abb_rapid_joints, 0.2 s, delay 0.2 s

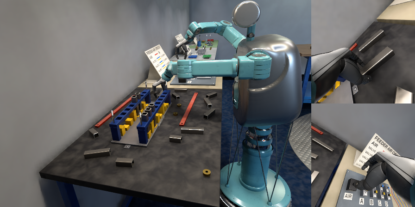R joints 146 59 -116 116 -100 82 -106, 516 -302 222, 0 0 -100, 94 -34 0, 28, tips 15 17 124, 15 76 125, 7 44 74. L joints 101 3 -102 72 -124 67 -102, 623 -34 19, 0 0 -100, -100 4 0, 20, tips 15 -23 125, 16 -71 126, 6 -44 74. Torso joints 229. Base. Camera 243 1163 502, 30 -87 -39, -95 -29 -8
T_ROB_R: MoveAbsJ [145.9,59.0,-115.7,116.4,-100.0,82.1,-105.6], vmax, fine, tool0;
T_ROB_R: g_MoveTo 28.1;
T_ROB_R: Set_thumb [15.4,17.1,124.1];
T_ROB_R: Set_index [15.3,76.3,125.1];
T_ROB_R: Set_middle [6.5,43.9,74.1];
T_ROB_L: MoveAbsJ [100.9,3.2,-102.1,72.0,-123.5,66.5,-102.2], vmax, fine, tool0;
T_ROB_L: g_MoveTo 19.9;
T_ROB_L: Set_thumb [15.0,-22.6,124.9];
T_ROB_L: Set_index [15.5,-71.2,125.7];
T_ROB_L: Set_middle [6.4,-43.8,74.1];
Set_torso [228.9];
Set_base [0.0,0.0,0.0];

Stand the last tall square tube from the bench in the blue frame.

T_ROB_R: g_MoveTo 27.9;
T_ROB_R: Set_thumb [15.2,17.2,124.1];
T_ROB_R: Set_index [15.9,76.3,125.2];
T_ROB_R: Set_middle [6.5,43.9,74.2];
T_ROB_L: MoveAbsJ [101.0,3.2,-102.1,72.1,-123.5,66.5,-102.2], vmax, fine, tool0;
T_ROB_L: g_MoveTo 0.0;
T_ROB_L: Set_thumb [15.1,-30.6,124.8];
T_ROB_L: Set_index [15.6,-61.4,125.7];
T_ROB_L: Set_middle [6.4,-43.8,74.3];
Set_base [0.0,0.1,0.0];
